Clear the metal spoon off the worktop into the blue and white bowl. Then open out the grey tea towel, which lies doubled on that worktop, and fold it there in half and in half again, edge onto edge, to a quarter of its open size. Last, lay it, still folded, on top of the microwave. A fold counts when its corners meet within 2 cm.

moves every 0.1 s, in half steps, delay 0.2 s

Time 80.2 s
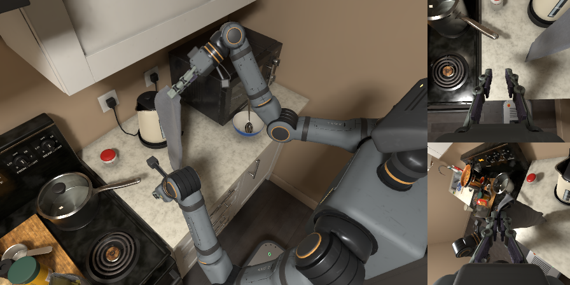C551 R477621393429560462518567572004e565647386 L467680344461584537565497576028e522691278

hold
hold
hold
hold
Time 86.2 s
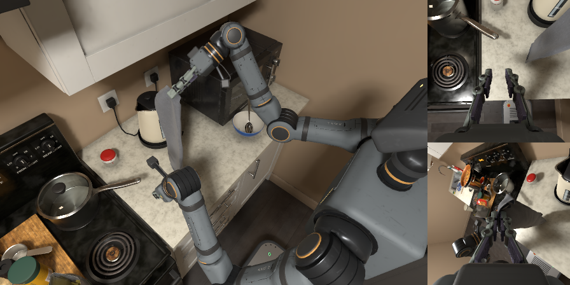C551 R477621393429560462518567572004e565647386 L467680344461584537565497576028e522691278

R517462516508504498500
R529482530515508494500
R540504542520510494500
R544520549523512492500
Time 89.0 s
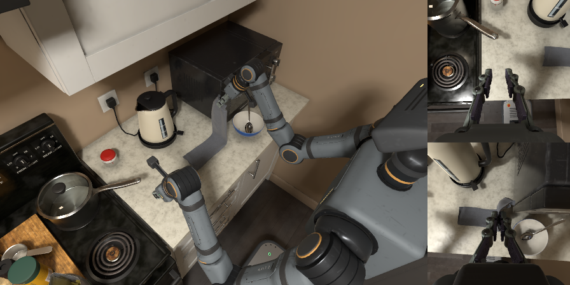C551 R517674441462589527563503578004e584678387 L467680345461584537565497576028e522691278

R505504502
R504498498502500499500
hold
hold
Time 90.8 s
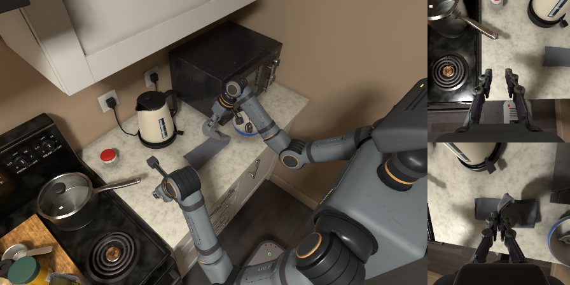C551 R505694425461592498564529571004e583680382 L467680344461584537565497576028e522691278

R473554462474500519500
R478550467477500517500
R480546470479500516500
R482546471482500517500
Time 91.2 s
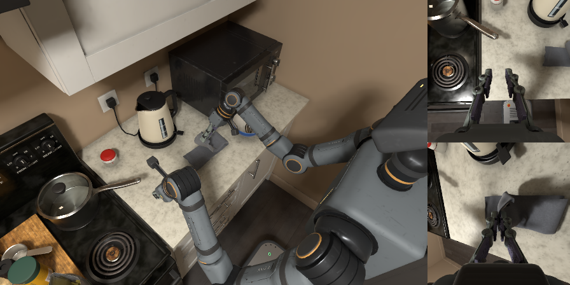C551 R500704418451586484560547565004e587684381 L467680344461584537565497576028e522691278

R484546474482500517500
R484548474483500516500
R483546477483500516500
R482546475482500514500
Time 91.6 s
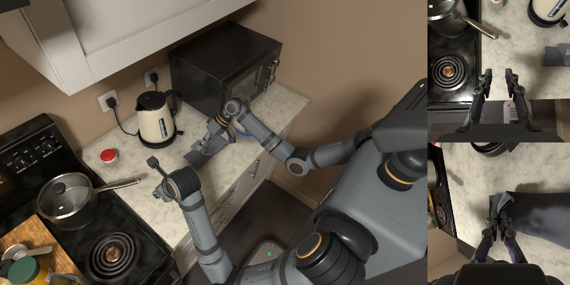C551 R496712413444579474556558559004e590687379 L467680344461584537565497576028e522691278

R484540479484500513500
R490526485
R498512492
R503502496499502503500
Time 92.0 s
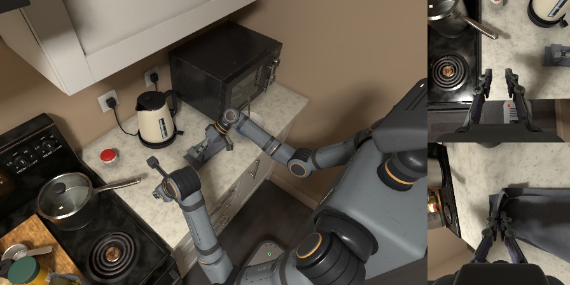C551 R493719409440573468552567553004e592688379 L467680344461584537565497576028e522691278

hold
hold
R502498499
hold
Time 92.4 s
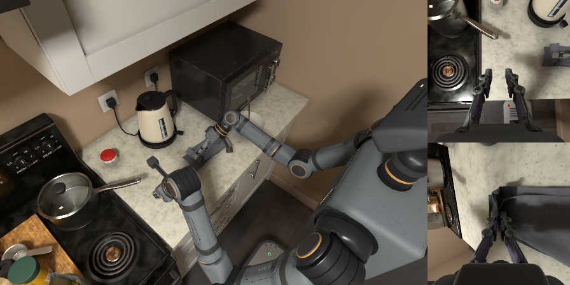C551 R493721408438571467551569552004e593689379 L467680344461584537565497576028e522691278

hold
R500498500
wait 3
R505484497494498501519
R507472496489498501523
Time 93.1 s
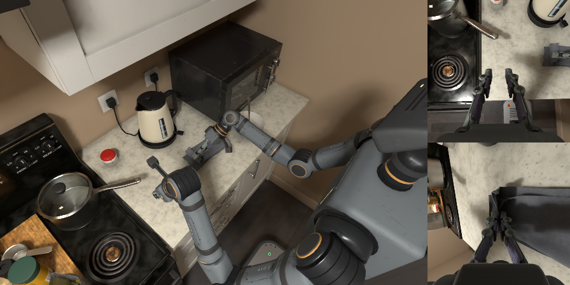C551 R492721408438571467551569552004e593689379 L467680344461584537565497576028e522691278

R507458496
R503452496493500499519
R506446503499500498500
R511442512502500499503
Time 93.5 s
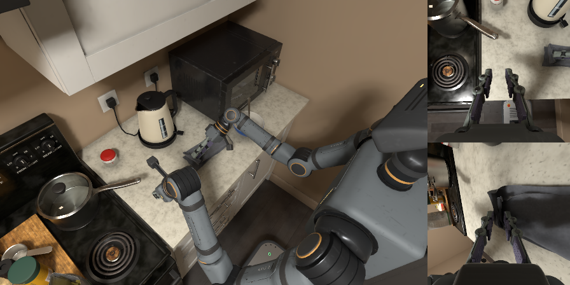C551 R493716408438569463550571549028e593689380 L467680344461584537565497576028e522691278

R526440532510500497500
R540442549515500494503
R549458558522498486500
R551480557527498479503
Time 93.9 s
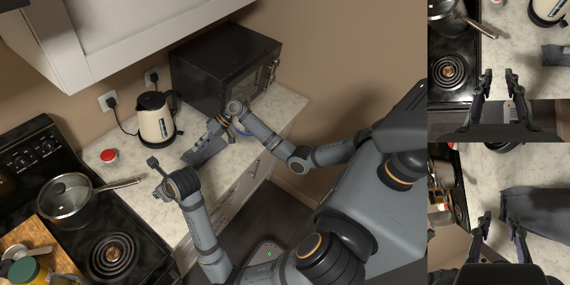C551 R494708409438570464551571549032e592688381 L467680344461584537565497576028e522691278

R548500552532498471500
R546510548533498469500
R544514545535498468500
R544516545535498468505
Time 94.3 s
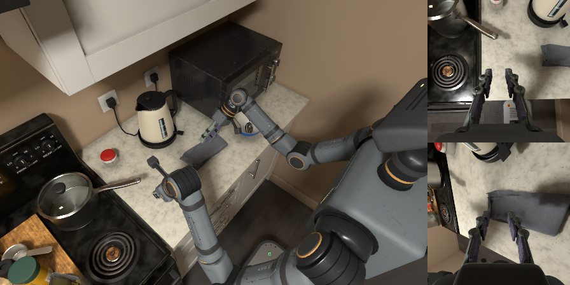C551 R503704420448582476558555561038e592686385 L467680345461584537565497576028e522691278

R546518544534498466500
R545518546534498466503
R543518543532498467500
R539518538530496471500
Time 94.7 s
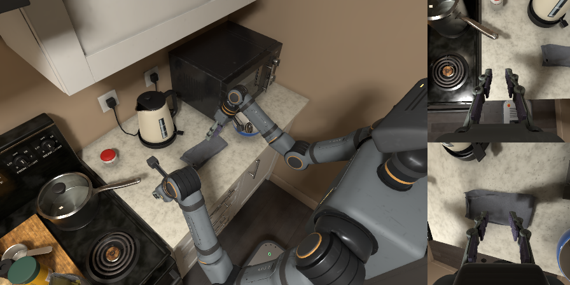C551 R509706427462592491564534569043e590685385 L467680344461584537565497576028e522691278

R529512525521498480500
hold
hold
hold
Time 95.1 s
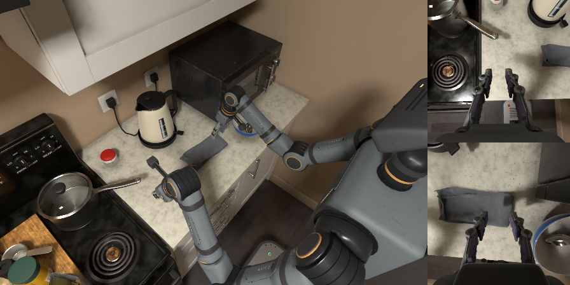C551 R516710434478597507567510574046e588684383 L467680344461584537565497576028e522691278

hold
R509482504504488500497 L508508516500500496504
R518464508509476500500 L517522536502502490507
R526448511513464500496 L527538563502504483500
R532446513515460499500 L533548580502504478511
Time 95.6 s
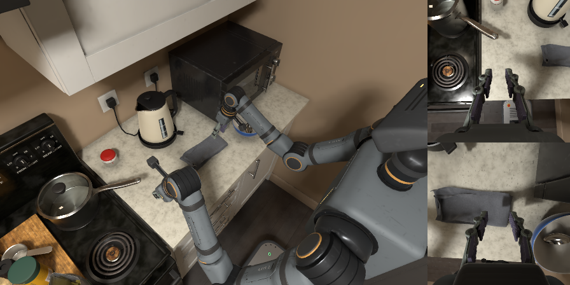C551 R516710434479597508567509574046e588684383 L467680344461584537565497576028e522691279

R532450513516458500500 L537554591500504475500
R531454511514458501496 L540558597498504471503
R528460510514458504500 L539558599497506468500
R527464508512458505500 L539560599494506467500
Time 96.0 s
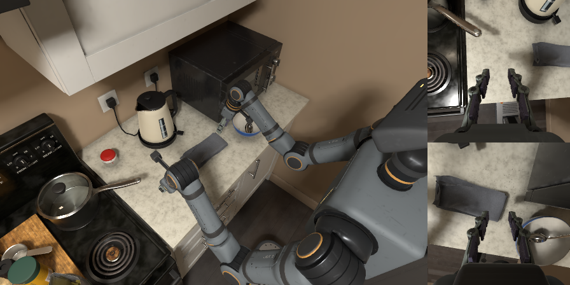C551 R520702435477597511551503586042e589684384 L471687355470587538565490575039e530694294

R528470510510460506500 L535560599488504468500
R527472508509460509500 L533560600479504468500
R526474511509458509500 L527554594471504470500
R525474509509458509497 L524550587465506473503
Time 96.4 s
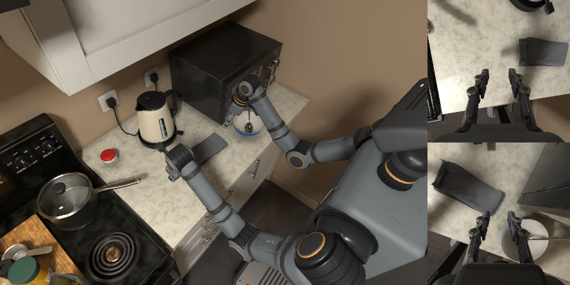C551 R525695437471595512526496596038e593686387 L477698373490593535565479573042e535690310

R525476509509458509500 L522544579462504479500
R526476507509458509496 L518542572462504484500
R524476507509460509500 L515534562465504489500
R524476507509462509500 L514528552469504494500
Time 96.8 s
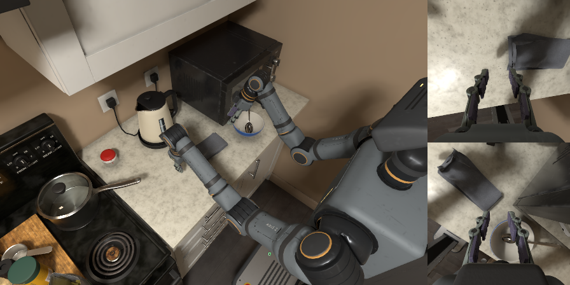C551 R529691439464593510503491600036e599687392 L481708389507598517564482575045e532678324

R523476508507462510500 L511516533480502497500
R524476507507460510497 L505506513490500498500
R524476507509458509500 L500500500
R524474507509458509500
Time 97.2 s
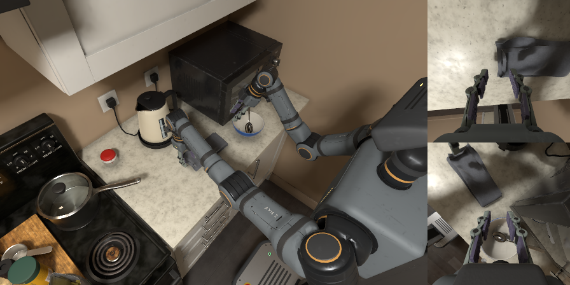C551 R533687441457590506481485597034e606687398 L484714399513599497565494576045e525659335

R523476508509460509500
R523476508509464509500
R517482507506472506500
hold
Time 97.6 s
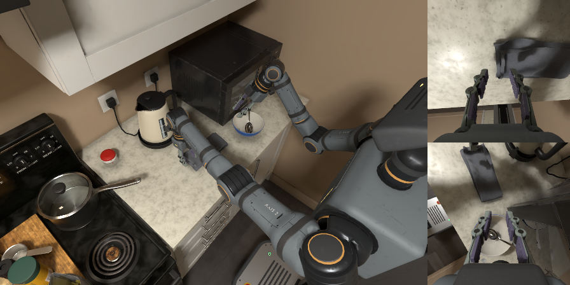C551 R536684443453588500462479590031e614685405 L484714400514599496565494576045e524656336

R504494498501494502500
hold
hold
hold
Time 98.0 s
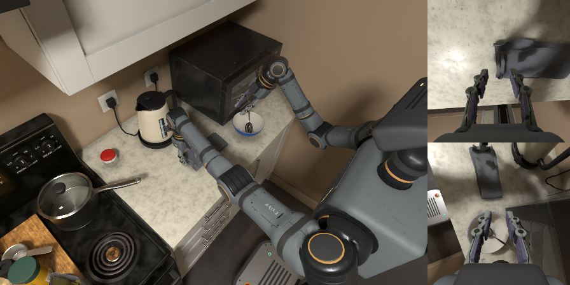C551 R539682444450587495449475583031e618683409 L484714400513599496565494576045e524656336

hold
hold
R500498496
L502498492
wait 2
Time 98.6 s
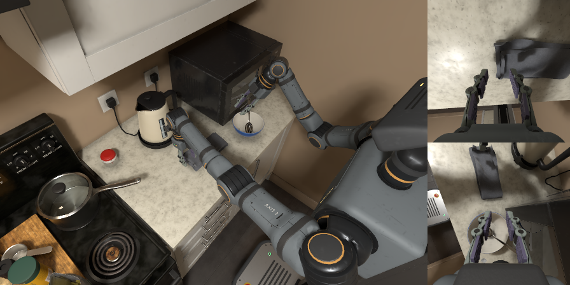C551 R539682444450586496450475583031e618683409 L484714400514599496564494576045e524656336

hold
L498512505504500512497
L496528514507500521500
L497538515507500526500
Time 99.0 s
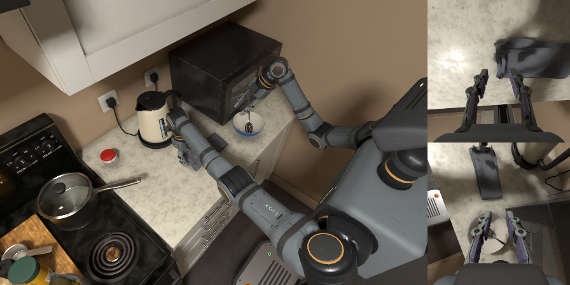C551 R538682444450586496450475583031e618683409 L484714400514599496564494576045e525657336

L498536510506500520500
L500532504
L502530499
L501520497
